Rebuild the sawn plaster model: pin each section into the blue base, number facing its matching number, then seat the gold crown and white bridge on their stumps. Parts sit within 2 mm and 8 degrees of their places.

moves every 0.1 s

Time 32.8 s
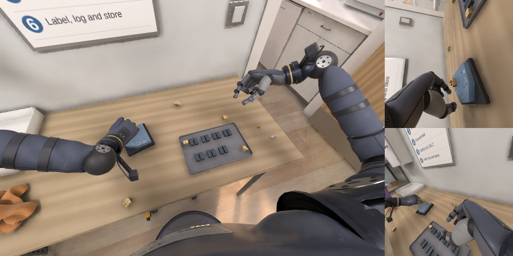C554 R543587344437563454440499580012t515528624i515566626m507544574r490540566l479539560e622589282 L438620331449570549436508423011t515472625i515434626m506457574r490460566l479461559e381542274

L492502492502529501500e460520436
L492502488502529501500e468516436
L493503480503530501500
L495504473502530501500
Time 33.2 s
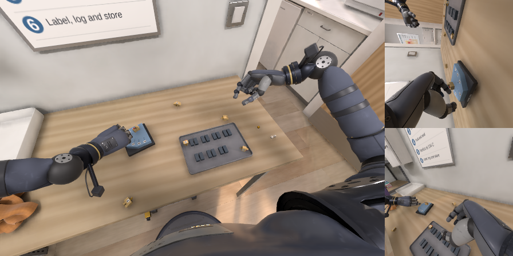C554 R543587345437563454440499580012t515528624i515566626m507544574r490540566l479539560e622589282 L436621326474567570409508459012t515472625i515434626m506457574r490460566l479461559e367548248

L497503466502529502500
L499503461502529501500
L501503457501529501500
L501503455501528501500
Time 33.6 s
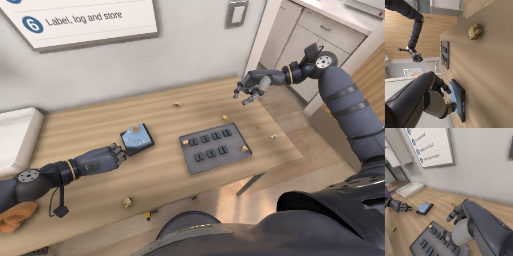C554 R543587345437563454440499580012t515528624i515566626m507544574r490540566l479539560e622589282 L437622309506564576400505503012t515472625i515434626m506457574r490460566l479461559e364551225

L503503452501527501500e504508457
L505502448501526502500
L505502445501526502500
L505502445501525501500
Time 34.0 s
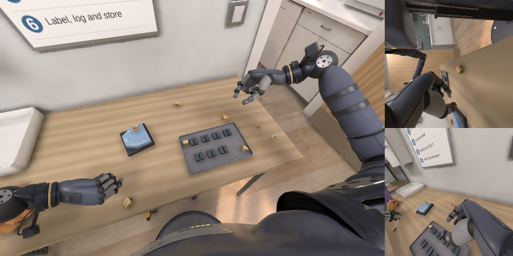C554 R543587345437563454440499580012t515528624i515566626m507544574r490540566l479539560e622589282 L440622286534563570409502542012t515472625i515434626m506457574r490460566l479461559e366553206

L505506453500522501500e503498483
L506509465500518501500e500497497
L507511480499512501500
L507511492499507501500
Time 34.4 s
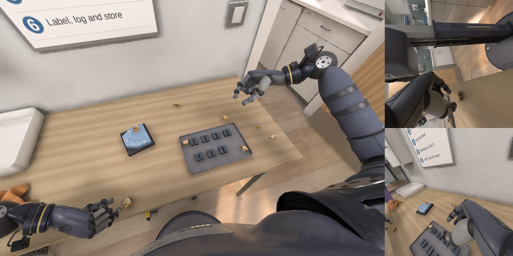C554 R543587345438563454440499580012t515528624i515566626m507544574r490540566l479539560e622589282 L444626269551563559424500565012t515472625i515434626m506457574r490460566l479461559e367552202

L505509499
L503507502
hold
hold
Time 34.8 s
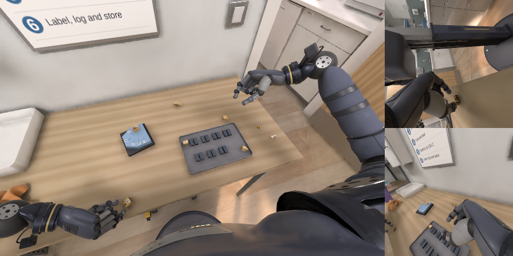C554 R543587345438563454440499580012t515528624i515566626m507544574r490540566l479539560e622589282 L446629269552563558426500567012t515472625i515434626m506457574r490460566l479461559e366553207

hold
L502503503t500505500i500495500
L504506506
L506508509
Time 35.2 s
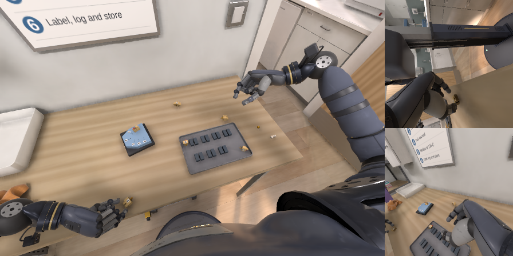C554 R543587345438563454440499580012t515528624i515566626m507544574r490540566l479539560e622589282 L446631271552563558426500567017t515475625i515431626m506457574r490460566l479461559e365554210

L507509510
L506508507
L505505504e500506507
Le500504502
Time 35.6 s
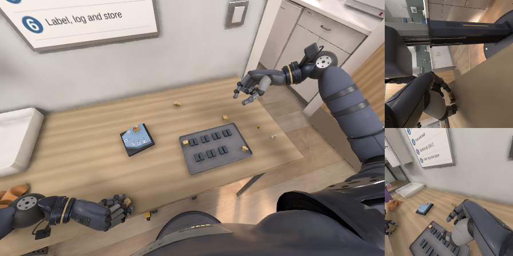C554 R543587344438563454440499580012t515528624i515566626m507544574r490540566l479539560e622589282 L449634274552563558426500567019t515477625i515430626m506457574r490460566l479461559e364556216

hold
L500500501
hold
Lt500493500i500505500
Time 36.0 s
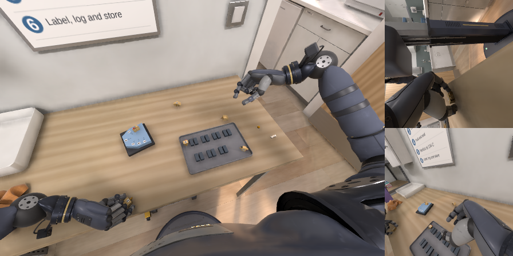C554 R543587345438563454440499580012t515528624i515566626m507544574r490540566l479539560e622589282 L449634274552563558426500567019t515477625i515430626m506457574r490460566l479461559e364556217

Lt500492500i500506500
Li500506500
Lt500494500i500506500
Lt500499500
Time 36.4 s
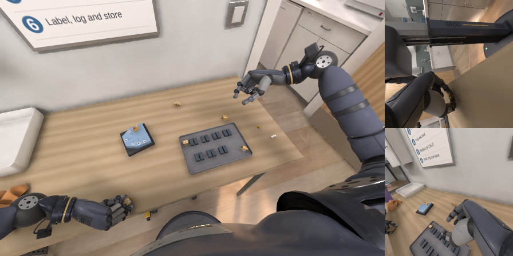C554 R543587345438563454440499580012t515528624i515566626m507544574r490540566l479539560e622589282 L449634274552563558426500567009t514470625i515435626m506457574r490460566l479461559e364556217

Lt501495498i501506498r500500499
Lt502491497i502509497m500500497r500500497l500500498
Lt501490497
Lt501494499i501504499m500500497r500500497l500500497
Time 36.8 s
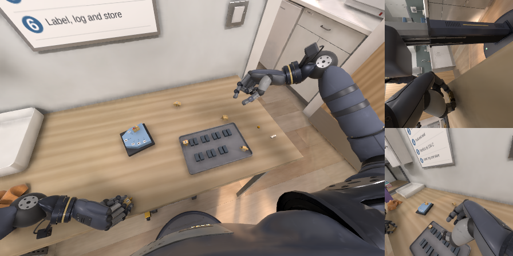C554 R543587345438563454440499580012t515528624i515566626m507544574r490540566l479539560e622589282 L449634274552563558426500567008t515470624i516437625m507457571r491460564l479461558e364556217

Lm500500497r500500497
Li500505499m500500497l500500498
L500498500m500500497r499499498l500499498
L500495500
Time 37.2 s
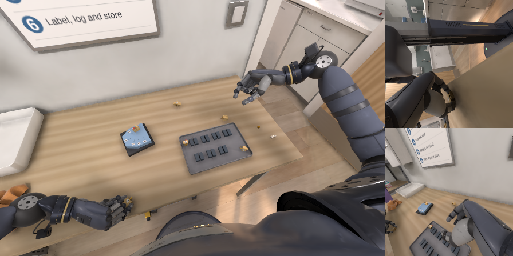C554 R543587345438563454440499580012t515528624i515566626m507544574r490540566l479539560e622589282 L449633274552563558426500567009t515470625i515436626m507456568r490460561l479460555e364556217

L500490500
L500486499r500499499
L500486499
L500488500
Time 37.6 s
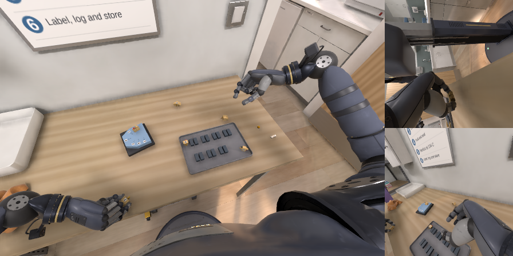C554 R543587345438563454440499580012t515528624i515566626m507544574r490540566l479539560e622589282 L449628274552563558426500567009t515470625i515436626m507456568r490459560l478460554e365554213

hold
L500498500
hold
hold
L500499504501502502500
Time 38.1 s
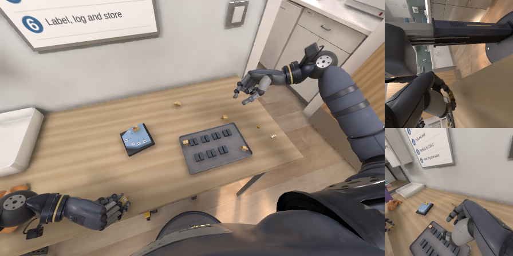C554 R543587345438563454440499580012t515528624i515566626m507544574r490540566l479539560e622589282 L449627274552563558426500567009t515470625i515436626m507456568r490459560l478460554e365554212

L500498510501505505500
L500497518501509510500
L500497523502512514500
L500496528503514518500
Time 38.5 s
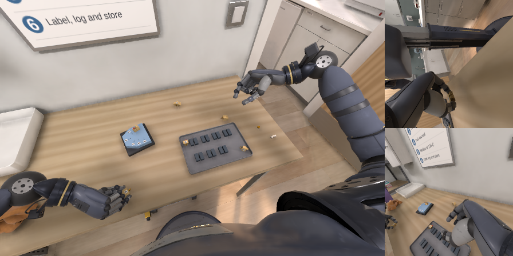C554 R543587345438563454440499580012t515528624i515566626m507544574r490540566l479539560e622589282 L449626281550569553436488576009t515470625i515436626m507456568r490459560l478460554e364554223

L501495530504517520500
L502495527504518521500t499494498i501506498
L503495523503517522500m500499499l500500499e513481558
L504495518503517522500e517477556
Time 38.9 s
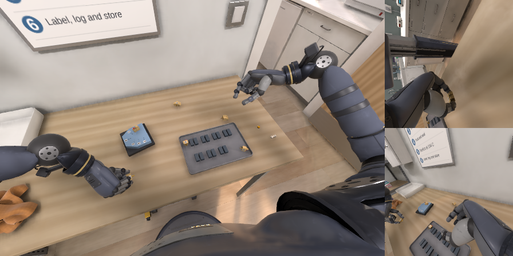C554 R543587344438563454440499580012t515528624i515566626m507544574r490540566l479539560e622589282 L450624292539580545465468588009t514470624i515436625m507456567r490459560l478460554e368548248

L505495515503518521500t501495499i501505499r500500499
L506496516504518521500t501494499i501506499
L506496518504517521500i500505499
L506496520503517521500
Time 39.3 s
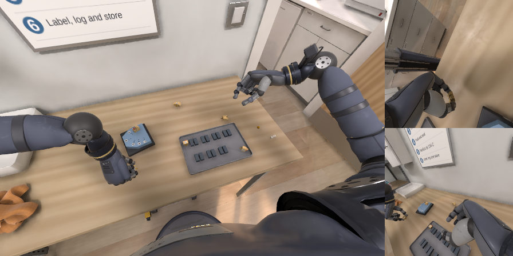C554 R543587345438563454440499580012t515528624i515566626m507544574r490540566l479539560e622589282 L451623299523588541502457590009t514470624i515436626m507455567r490459559l478460553e379540271

L505496522503518521500t501495499
L504496522504518521500
L504496522504517521500
L504497522504517521500t501493498i501507498e546485531
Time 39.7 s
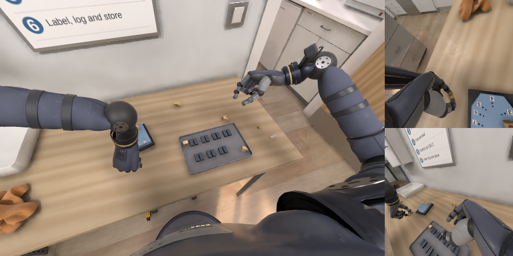C554 R543587344438563454440499580012t515528624i515566626m507544574r490540566l479539560e622589282 L452622309505590542540459582009t515470625i515436626m507456567r490459559l478460553e397533288

L504497522504518521500t500495499i501506499
L504497522503518522500t500494498i501506498e541499523
L503498522503518522500t500493498i501507498m500500499e531514519
L503498522504518521500t501492498i501508498r500499499l500499499e528517516
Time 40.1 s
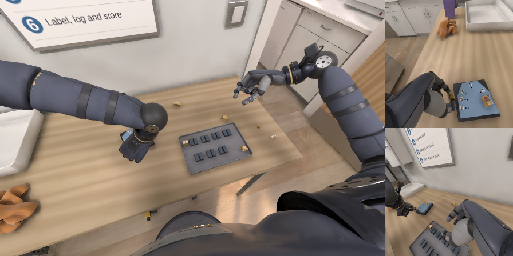C554 R543587345437563454440499580012t515528624i515566626m507544574r490540566l479539560e621589282 L453620320488587548572474564009t514470624i515436625m507455566r490459559l478460553e414533298

L502498521504517520500t501490498i501509498m500500498r500499498e533509514
L502500518504515519500t502489497i502510497m500500498l500499498
L503502515503513516500t502488497i502512497m500500498r500499498
L503504511502510512500
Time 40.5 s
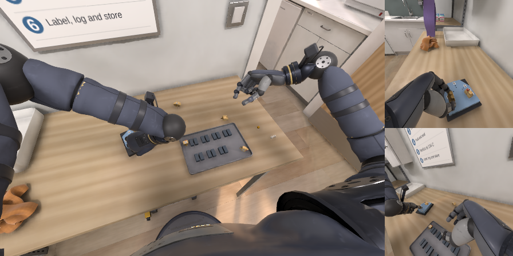C554 R543587345438563454440499580012t515528624i515566626m507544574r490540566l479539560e621589282 L454620328477579556590495544008t515469624i516437626m507455564r490458557l478458552e428535303

L501506507502507508500t501492498i501508498m500500499
L499507503t500495499i500505499e504507502
L499506500m500500502r500501501l501501501e498511501
L500504500500500500500r500501502l501501502e494510500
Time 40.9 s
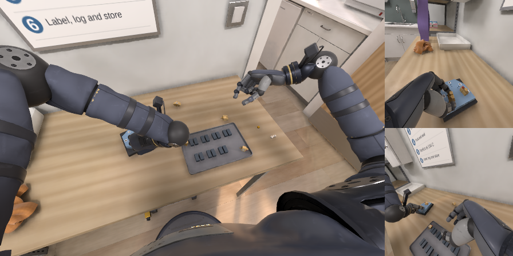C554 R543587345438563454440499580012t515528624i515566626m507544574r490540566l479539560e622589282 L454622330475577559592501538009t514470625i515436626m507455564r490457557l478459551e431538304

L500503500t501495499i501506498m500500503e494508500
Le495506500
hold
hold
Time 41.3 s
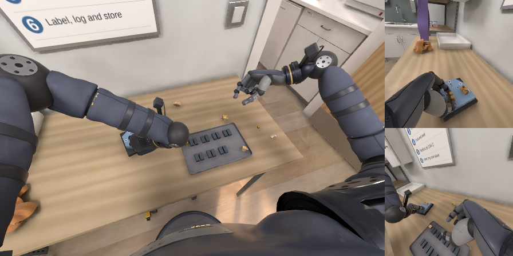C554 R543587344438563454440499580012t515528624i515566626m507544574r490540566l479539560e622589282 L454623330475577559592501538009t515470625i515436625m507456566r490458558l479459553e430541304

hold
L500500500500499499500
L500501500501499499500
L500502499
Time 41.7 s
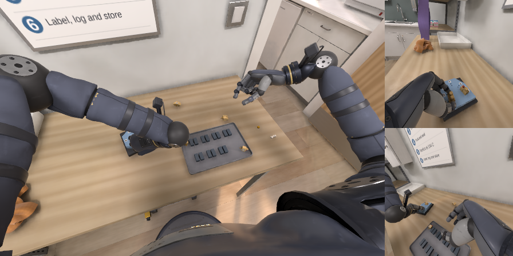C554 R543587344437563454440499580012t515528624i515566626m507544574r490540566l479539560e622589282 L454623330475576559592499539009t515470625i515436625m507456566r490458558l479459553e429541304

L501502499
L501502500
L500502500
hold
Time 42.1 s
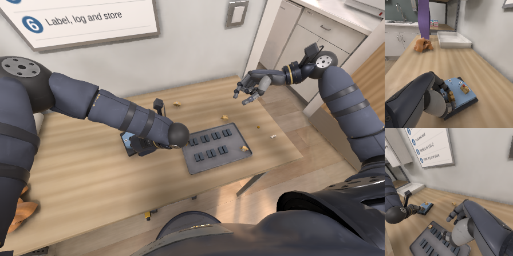C554 R543587345437563454440499580012t515528624i515566626m507544574r490540566l479539560e621589282 L454624330475576559592499539009t515470625i515436625m507456566r490458558l479459553e430542304

hold
hold
hold
L500500499
L500502499
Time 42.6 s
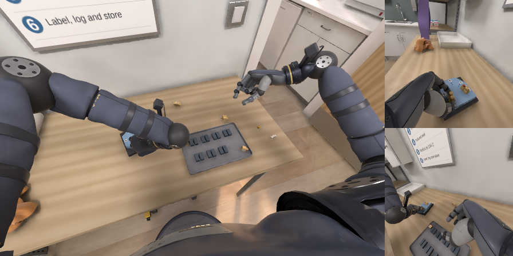C554 R543587345438563454440499580012t515528624i515566626m507544574r490540566l479539560e622589282 L455624330475576559592499539009t515470625i515436625m507456566r490458558l479459553e430542304

L499503500
L499504500
L500504500
hold
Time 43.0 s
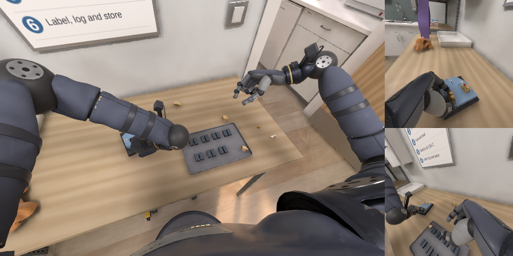C554 R543587345437563454440499580012t515528624i515566626m507544574r490540566l479539560e621589282 L454626330475576560592499539009t515470625i515436625m507456566r490458558l479459553e430543305

L499501500t500493498r500500501
Lt499492498i501507498m500500499r499500500
Lt499491498i501508498m500500498r500499499l500499499
R499500500499500500500 Lt500493498i501507498
R495501501497501498500 Lt500498499i500502499m500500501r501500500l500500499
R490504503494502495500 Lt500501500i500499500r500501501l500501501
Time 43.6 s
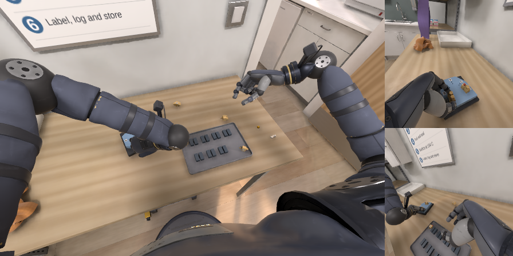C554 R543587345438563453440500580012t515528624i515566626m507544574r490540566l479539560e621588283 L454626330475576560592499539009t516470625i515437625m507456565r490457558l478459552e430543305

R483507505490503490500 Lt500502500i500497500
R475510507486505486500 Lt500504500i500496500
R469512509482506483500 L499496500t500505500i500496500
R466514509480507481500 L500491500500499499500i500496500
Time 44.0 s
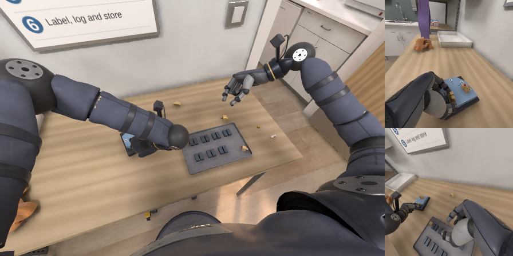C554 R533592347447563443449530581012t515528624i515566626m507544574r490540566l479539560e616585296 L454625330475576559592499539015t516473624i515433625m507456566r490458559l478460553e430543305

R464515508479507480500 L502486501499497498500i500499500m500500502r500500502l501500501
R465515508479507481500 L506483501498495496500m500501505r500502503l500500502
R468514508482506482500 L510484500497490493500m499501505r500502503
R472513507485505485500 L514488500495485491500t499500500m499501505r500502503l500500502
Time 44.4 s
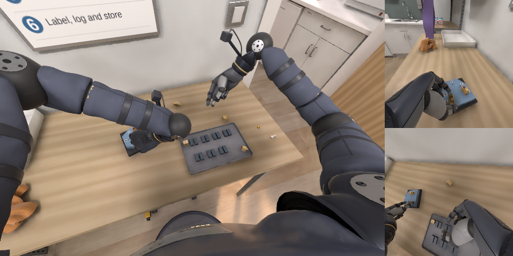C554 R518598350458556429471566569012t515528624i515566626m507544574r490540566l479539560e598585313 L457619330475580555588495547017t516476624i515431625m507457571r490460562l478460555e428539304

R479509505489504489500 L517493500494482488500m500500502r500500502
R487506503493503493500 L520498500493479486500m500500502r500500502l500500502
R494503501497501496500 L521500500493478485500r500500502
R498501500499500499500 L521500500493478485500r500500502l500500502
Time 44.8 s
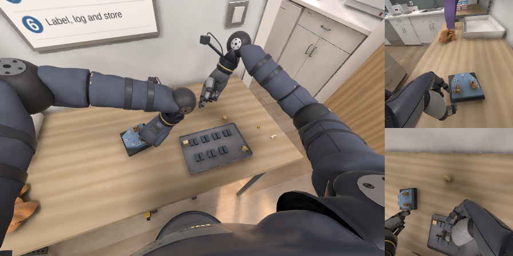C554 R512601352462552424482577561012t515528624i515566626m507544574r490540566l479539560e589584319 L466617329478590539567485573017t515476624i515431625m506457573r490461564l478460557e428543304

L520499500493478485500r500499502l501501503
L520500500493478485500
L520501500493478485500l501501501
L520500499493478485500
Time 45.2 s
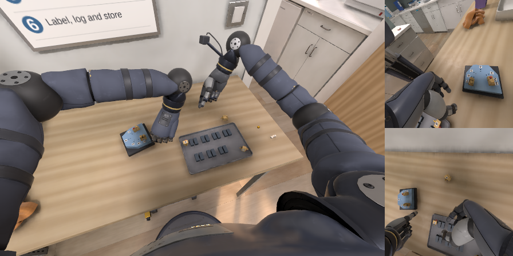C554 R512601352462552423482577561012t515528624i515566626m507544574r490540566l479539560e588584319 L475617329489597522534483593017t515476624i515431625m506457573r490460566l479461560e427549304

L520499499493478485500
L520500499493478484500
L520501499493478485500
L519501499493479486500
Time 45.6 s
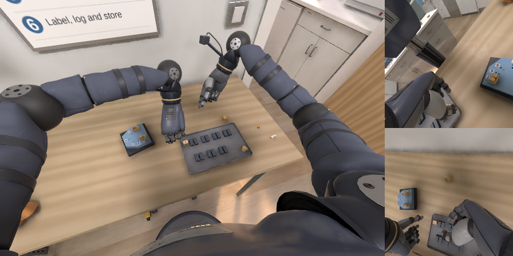C554 R512601352462552424482577561012t515528624i515566626m507544574r490540566l479539560e589584319 L485617328506599510497490599017t515476624i515431625m506457573r490460566l479461559e423556303

L516505500494483488500
L513510500496487490500
L509513500498491493500
L506513500499495497500
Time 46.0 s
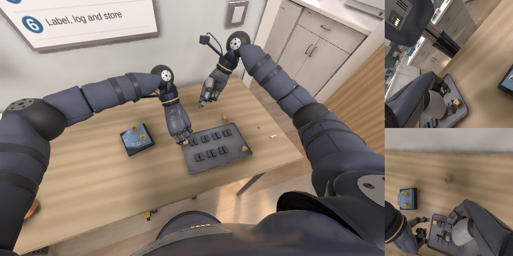C554 R512601352462552424482577561012t515528624i515566626m507544574r490540566l479539560e589584319 L491620328518598506476499597017t515476624i515431625m506457573r490460566l479461559e421563301

L504511500
L502508500500500499500
hold
hold
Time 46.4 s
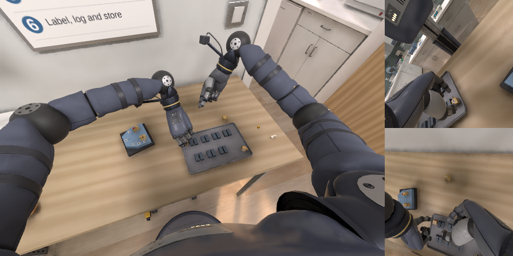C554 R512601352462552424482577561012t515528624i515566626m507544574r490540566l479539560e588584319 L493625328520598505474500596017t515476624i515431625m506457573r490460566l479461559e421565301

L500500500
hold
hold
L501504500
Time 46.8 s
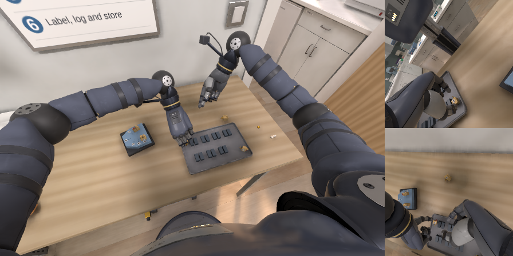C554 R512601352462552424482577561012t515528624i515566626m507544574r490540566l479539560e589584319 L493625328520598505474500596017t515476624i515431625m506457573r490460566l479461559e421565301

L502510500
L502514501
L503515502
L503512501
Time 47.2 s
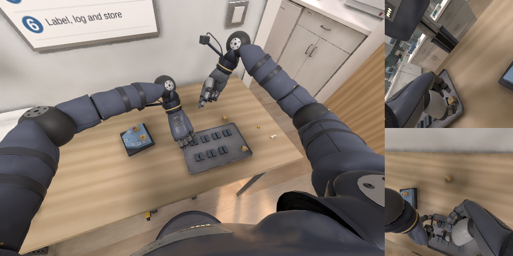C554 R512601352462552424482577561012t515528624i515566626m507544574r490540566l479539560e589584319 L494629328520598505474500597017t515476624i515431625m506457573r490460566l479461559e424568301

L502508500
hold
L500501500
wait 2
Lt500495500i499504500
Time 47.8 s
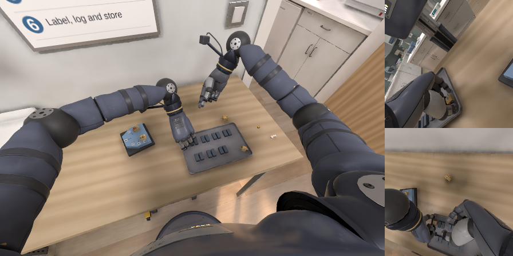C554 R512601352462552424482577561012t515528624i515566626m507544574r490540566l479539560e589584319 L494632329520598505474500596017t515476624i515431625m506457573r490460566l479461559e424569301

hold
Lt500495500i500504500
Lt501495500i501505500
Lt501495500
